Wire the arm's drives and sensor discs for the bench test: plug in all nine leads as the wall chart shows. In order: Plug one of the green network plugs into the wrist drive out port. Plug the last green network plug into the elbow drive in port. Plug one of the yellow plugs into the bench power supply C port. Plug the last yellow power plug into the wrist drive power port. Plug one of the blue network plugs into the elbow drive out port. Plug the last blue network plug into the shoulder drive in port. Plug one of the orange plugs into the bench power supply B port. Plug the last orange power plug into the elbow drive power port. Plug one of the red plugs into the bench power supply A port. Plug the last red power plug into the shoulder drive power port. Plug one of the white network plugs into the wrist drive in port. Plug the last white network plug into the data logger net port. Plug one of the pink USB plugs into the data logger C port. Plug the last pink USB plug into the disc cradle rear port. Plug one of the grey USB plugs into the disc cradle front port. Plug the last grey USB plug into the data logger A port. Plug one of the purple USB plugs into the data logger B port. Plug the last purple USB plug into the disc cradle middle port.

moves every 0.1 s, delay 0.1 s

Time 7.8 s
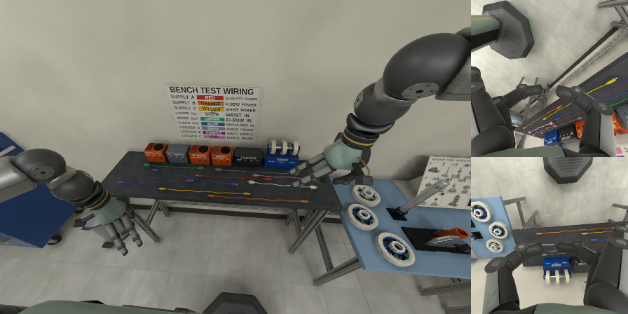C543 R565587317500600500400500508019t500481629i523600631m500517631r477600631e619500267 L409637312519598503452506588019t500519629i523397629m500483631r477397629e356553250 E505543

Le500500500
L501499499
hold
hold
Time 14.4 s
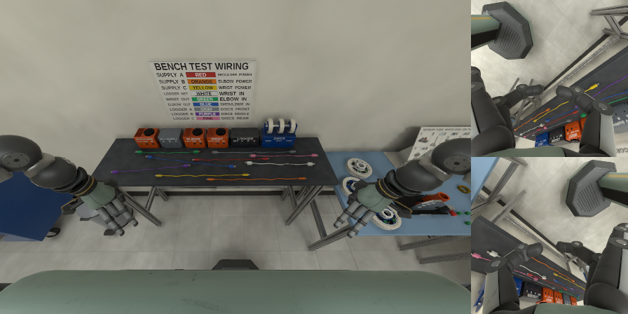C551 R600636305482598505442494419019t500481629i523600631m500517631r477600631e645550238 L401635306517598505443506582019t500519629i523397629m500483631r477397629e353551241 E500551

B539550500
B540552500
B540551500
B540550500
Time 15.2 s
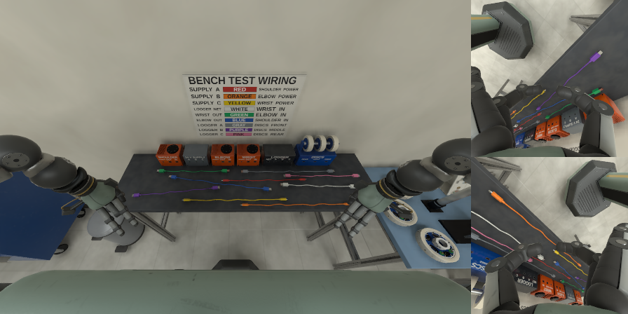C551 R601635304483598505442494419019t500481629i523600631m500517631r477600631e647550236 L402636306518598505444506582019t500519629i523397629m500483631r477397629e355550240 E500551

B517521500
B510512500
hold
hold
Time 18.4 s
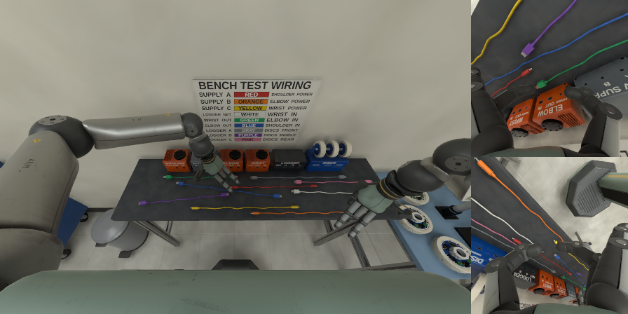C551 R600635304482598505442494419019t500481629i523600631m500517631r477600631e646550236 L483652348516598509424506564043t500531629i523397629m500471631r477397629e406561315 E500551

L524520512
L513513506501499500500
L505505503
L502502500
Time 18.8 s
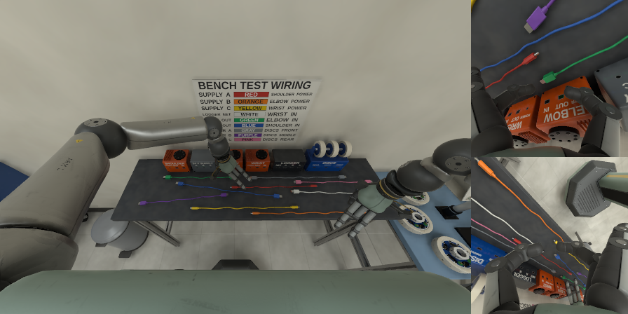C551 R600635304482598505442494419019t500481629i523600631m500517631r477600631e645550236 L494661354515598509421506561043t500531629i523397629m500471631r477397629e420566319 E500551

hold
hold
hold
hold
L498499499
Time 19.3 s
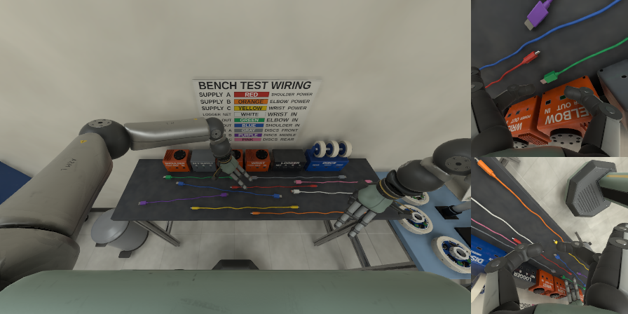C551 R600635304482598505442494419019t500481629i523600631m500517631r477600631e646550236 L495661354515598510421506561043t500531629i523397629m500471631r477397629e421567319 E500551

L497499499
L497499499
hold
hold
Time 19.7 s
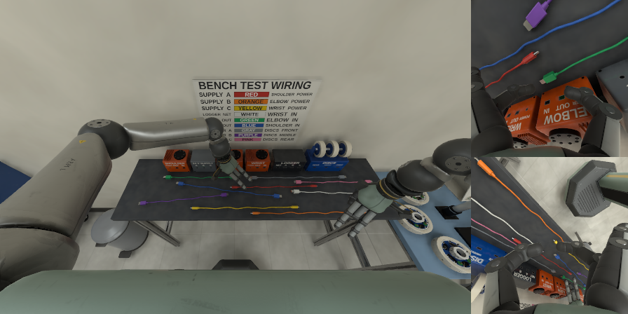C551 R600635304482598505442494419019t500481629i523600631m500517631r477600631e646550236 L495661354515598510421506561043t500531629i523397629m500471631r477397629e420567319 E500551

hold
L498505500500497499500t500498500m500501500
L496511502500495499500
L494519503501492500500
L495523504501491500500m500501500
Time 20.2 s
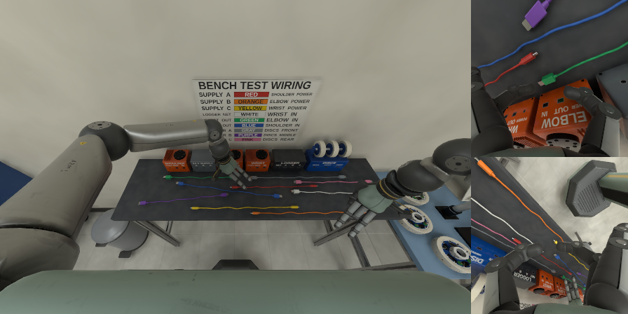C551 R600635304482598505442494419019t500481629i523600631m500517631r477600631e646550236 L494664355515598510419506558041t500530629i523397629m500471631r477397629e420568319 E500551

L496521502500494500500
L498515500
L499510499501499499500
L499508499
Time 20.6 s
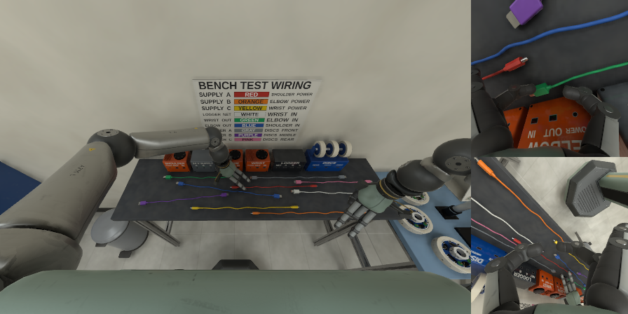C551 R600635304482598505442494419019t500481629i523600631m500517631r477600631e646550236 L493673356514598512414506551040t500530629i523397629m500472631r477397629e421574317 E500551

hold
L499502499
hold
hold
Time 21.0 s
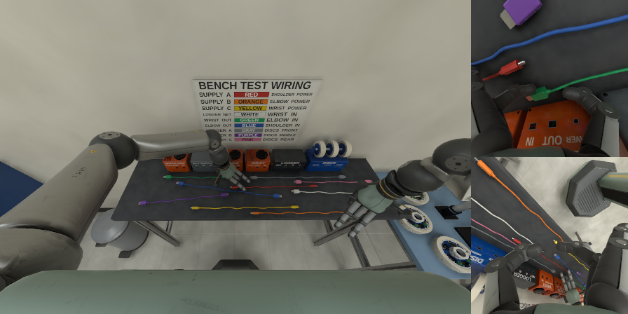C551 R600635304482598505442494419019t500481629i523600631m500517631r477600631e646550236 L493675357514598513414506550039t500529628i523397629m500472631r477397629e421575317 E500551

L499501494t500499501m500502500
L499500490t500496501m500505500
L499501491t500492501m500509500
Lt500490501m500511500
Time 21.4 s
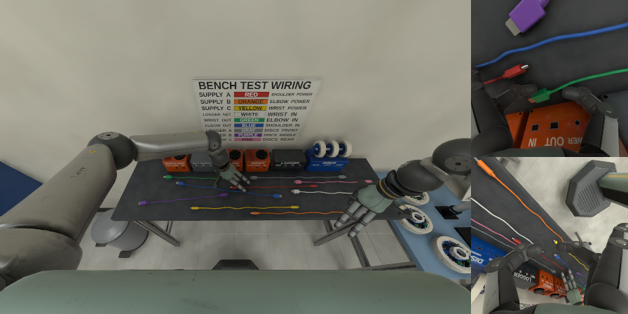C551 R600635304482598505442494419019t500481629i523600631m500517631r477600631e646550236 L493674355514598513414506550035t500527628i523397629m500475631r477397629e420575317 E500551

Lt500490501m500505500
L499501498m500505500
Lt500504500i500501501m500503499r500501501
Lt500501498i500504504m500509496r500504504
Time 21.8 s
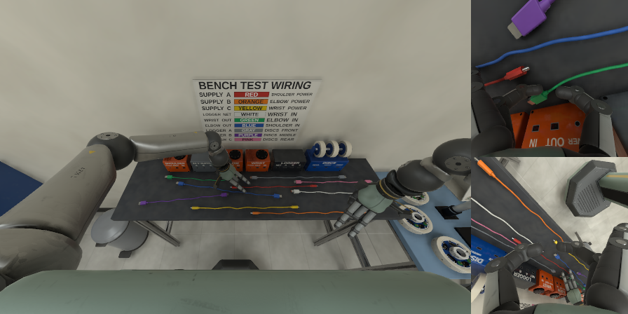C551 R600635304482598505442494419019t500481629i523600631m500517631r477600631e646550236 L493675354514598513414506550017t500518629i523397629m500483631r477397629e420575317 E500551

Lt500497497i500506505m500514493r500506505
Lt500493496i500506505m500515492r500506505
Lt500492497i500506505m500512495r500506505
Lt500499503i500498498m500490506r500495495
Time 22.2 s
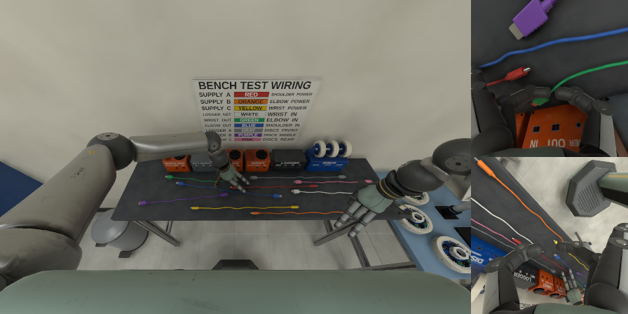C551 R600635304482598505442494419019t500481629i523600631m500517631r477600631e646550236 L493675354515598512414507550002t500516626i523399631m500496625r477403634e420575317 E500551

Lm500485508
Lt500502504i500498498m500485507r500496496
Lt500502502m500495502r500496496
Lt500502502m500499500
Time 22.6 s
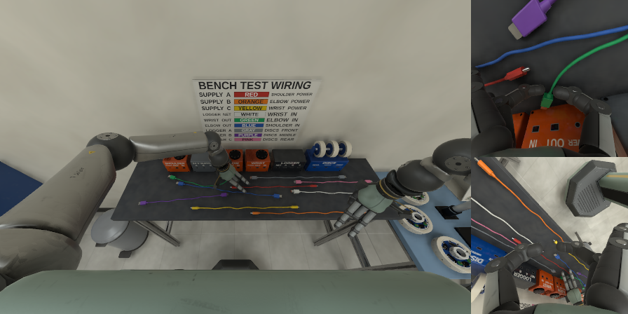C551 R600635304482598505442494419019t500481629i523600631m500517631r477600631e646550236 L493675354515598512414507550012t500515628i523397629m500485631r477402633e420575317 E500551

Lr500496496
Lt500502502m500501500
hold
Lt500503502
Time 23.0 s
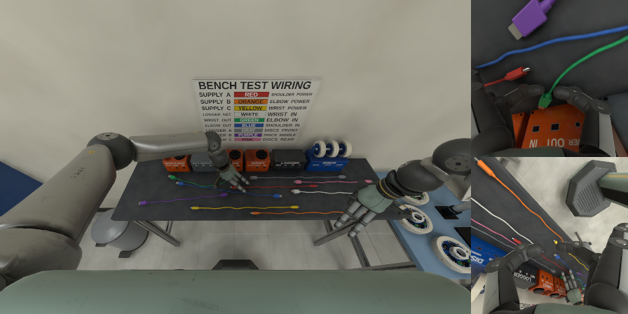C551 R600635304482598505442494419019t500481629i523600631m500517631r477600631e646550236 L493675354514598513414506550012t500515628i523397629m500485631r477403634e420575317 E500551

Lt500499501m500503499r500495495
Lt500496501m500506500
hold
Lt500496501m500505500
Lt500497500m500505499
Lt500497500m500506499
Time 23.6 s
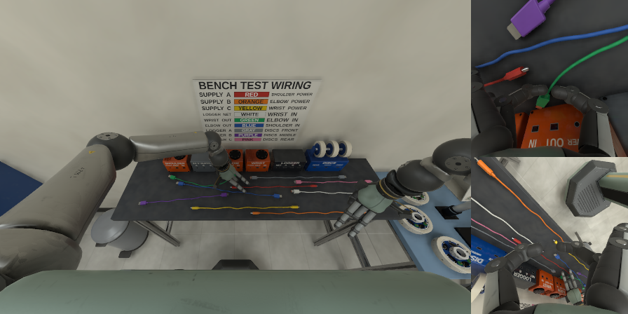C551 R600635304482598505442494419019t500481629i523600631m500517631r477600631e646550236 L492675354514598513414506550003t500512629i523397629m500490631r477402633e420575317 E500551

Lt500497500
Lt500496500m500506499
Lt500498500
Lt500498499i500502502m500506497r500496496
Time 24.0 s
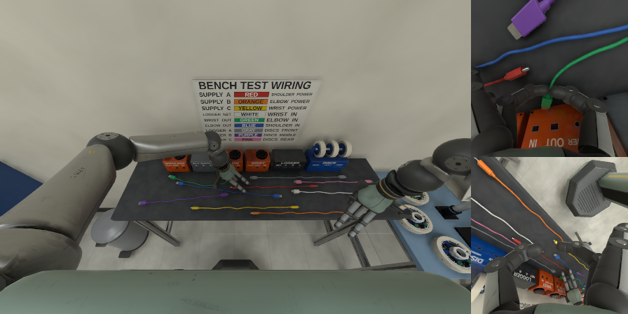C551 R600635304482598505442494419019t500481629i523600631m500517631r477600631e646550236 L492675354514598513414506550000t500510629i523397629m500493631r477402633e420575317 E500551

Lt500494496i500506505m500511493r500499499
Lt500491494m500516489r500502502
Li500506505r500504503
Li500506505r500505503
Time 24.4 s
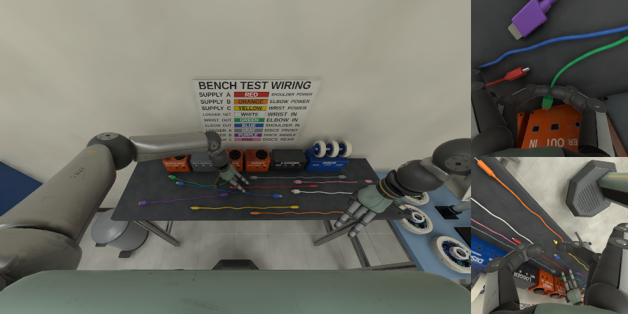C551 R600635304482598505442494419019t500481629i523600631m500517631r477600631e646550236 L493675354515598513414506550000t500509629i523399630m500495630r477404635e420575317 E500551

L499500499r500505503
Li500506505r500506504
Li500506505r500507504
Lm500513492r500505503
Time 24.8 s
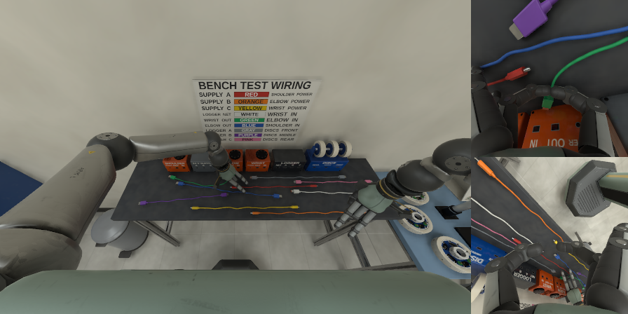C551 R600635304482598505442494419019t500481629i523600631m500517631r477600631e646550236 L493675354515598512414507550000t500509628i523400631m500496630r477411639e420575317 E500551

Lt500496497i500503502m500505495r500497498
Lt500503499i500499499m500495499r500487491
Lt500506500i500497498m500491500r500484489
Lt500507501m500490501
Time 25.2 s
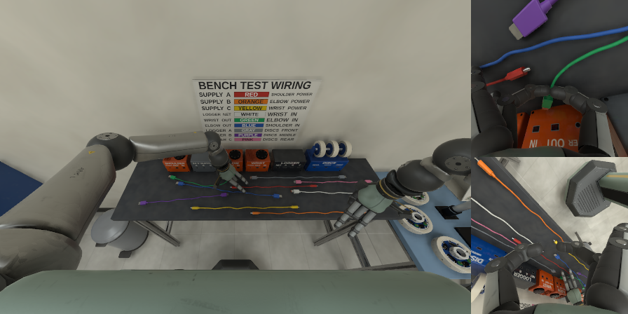C551 R600635304482598505442494419019t500481629i523600631m500517631r477600631e646550236 L493675354515598512414507550000t500510628i523399630m500493630r477407637e420575317 E500551

Lt500507502i500499499m500492501r500493494
Lm500497501
Lt500505502i500498498
L499500499499500500500i500497497m500501500
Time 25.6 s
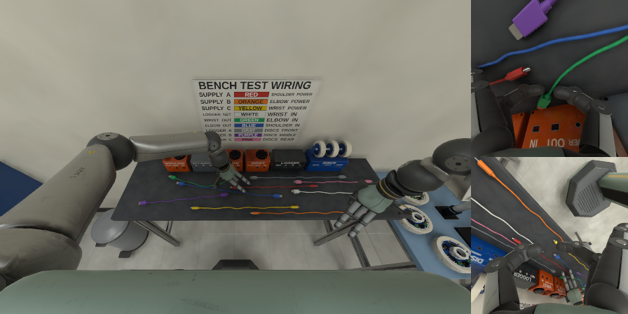C551 R600635304482598505442494419019t500481629i523600631m500517631r477600631e646550236 L493675354515598512414507550013t500516628i523398630m500485631r477398629e420575317 E500551

L500499500498500498500
L501499502498500497500
L502501505499500497500t500501502i500498498
L503501505
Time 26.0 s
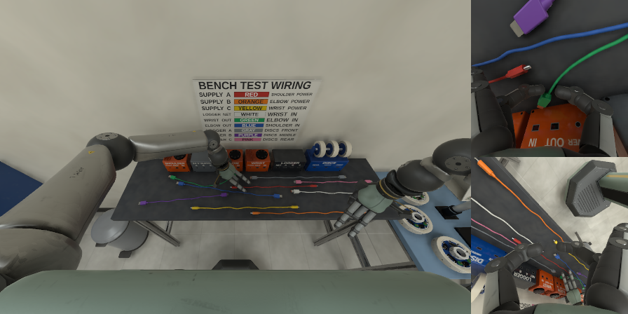C551 R600635304482598505442494419019t500481629i523600631m500517631r477600631e646550236 L493674355517598510414510550014t500517629i523398630m500485631r477397629e420575317 E500551

L502501503
Lt500501502
Lt500501502
hold
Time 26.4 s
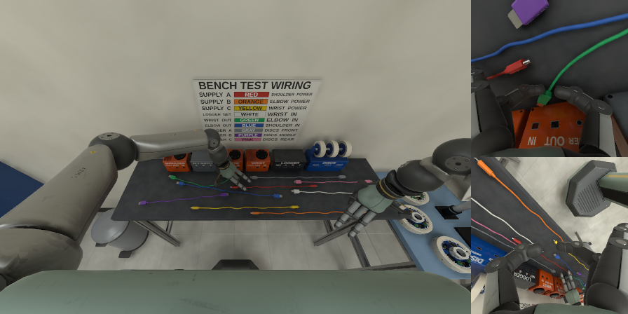C551 R600635304482598505442494419019t500481629i523600631m500517631r477600631e646550236 L494674356518598510414510550013t500516628i523398630m500485631r477397629e421575317 E500551

L501501499t500499501i500499499m500503500
Lt500496501m500505500
L502500498m500505500
Lt500496501m500505500
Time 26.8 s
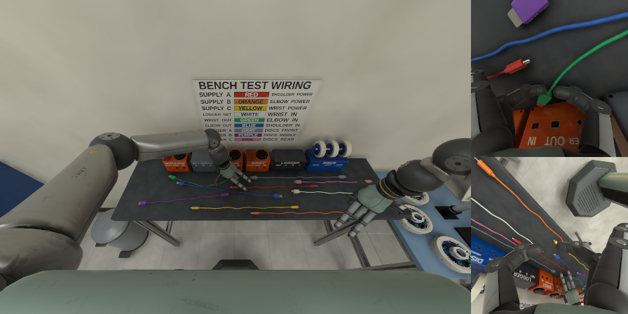C551 R600635304482598505442494419019t500481629i523600631m500517631r477600631e646550236 L494674356518598510414510550008t500514628i523399630m500488631r477397629e421575317 E500551

Lt500496501m500505500
Lt500497500m500505500
Lt500496500m500500499
Lt500496500
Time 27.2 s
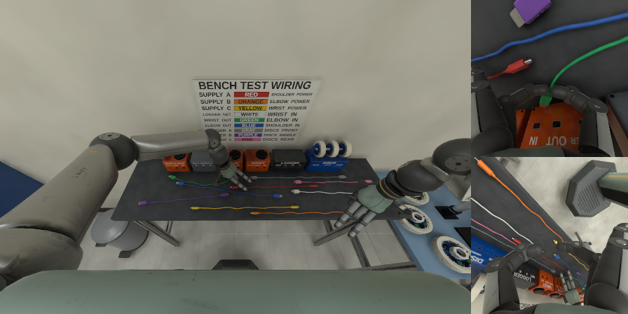C551 R600635304482598505442494419019t500481629i523600631m500517631r477600631e646550236 L495674356518598510414511550001t500511629i523399631m500492632r477397629e421575317 E500551

Lt500495500
hold
Lt500496500
Lt500496500
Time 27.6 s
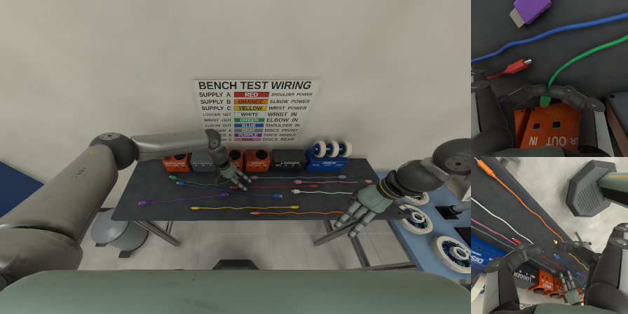C551 R600635304482598505442494419019t500481629i523600631m500517631r477600631e646550236 L494674356518598510414511550001t500507629i523399631m500489631r477397629e421575317 E500551

Lt500496499m500501499
Lt500500499
Lt500498497i500500499m500507496r500502502
Lt500494495i500503502m500513492r500506505
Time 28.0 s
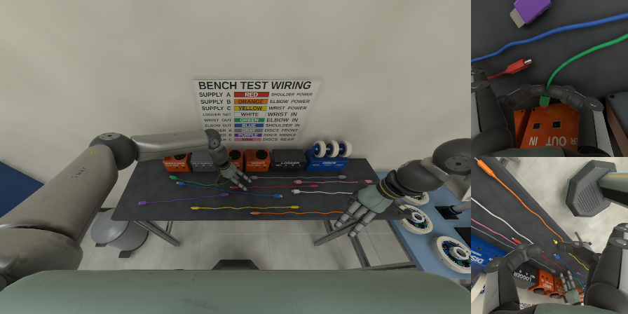C551 R600635304482598505442494419019t500481629i523600631m500517631r477600631e646550236 L495674356518598510414511550000t500506629i523399631m500488631r477397629e421575317 E500551

L499494497500500501500t500491494i500506504m500517490
L500486495501500502500t500494496i500506505m500511494r500506505
L503476489502498503500t500497498i500504503m500505497r500506505
L507470480502495503500t500498499m500504498r500506505e503485505
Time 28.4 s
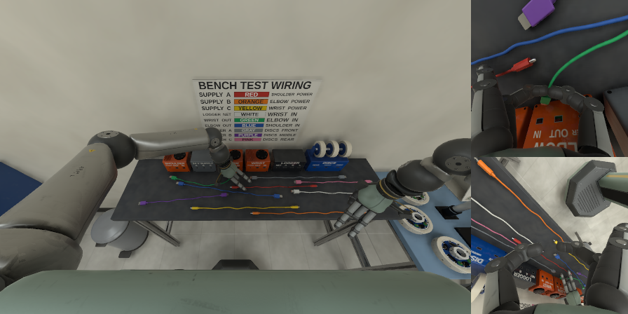C551 R600635304482598505442494419019t500481629i523600631m500517631r477600631e646550236 L495671354516598511414509550000t500506628i523408638m500492630r477403634e421574317 E500551

L515468476501492502500i500499499r500507505
L522471477500489500500i500498498r500502501
L530480485500485500500r500499499
L536490494500483500500i500501500r500500499e541491508
